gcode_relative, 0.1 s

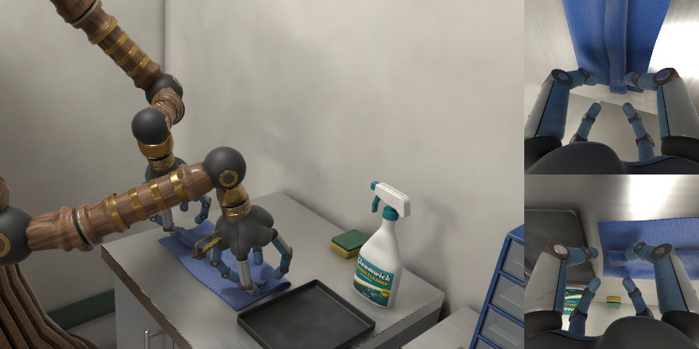R 704 -128 55, 27 19 -95, -4 98 18, 72, tips 0 -46 178, 46 0 178, 0 46 179, -46 0 179. L 490 60 56, 18 27 -95, 6 -96 -26, 72, tips 0 46 179, 45 0 178, 0 -45 178, -45 0 178. Camera 759 -1069 735, -6 90 -42, 99 10 8

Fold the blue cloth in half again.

T1 G91 G1 X-0.5 Y1.0 Z0.6 A-1.4 B1.7 C0.0 S75.5
T2 G91 G1 X1.0 Y0.0 Z0.7 A-1.7 B1.0 C0.0 S75.9
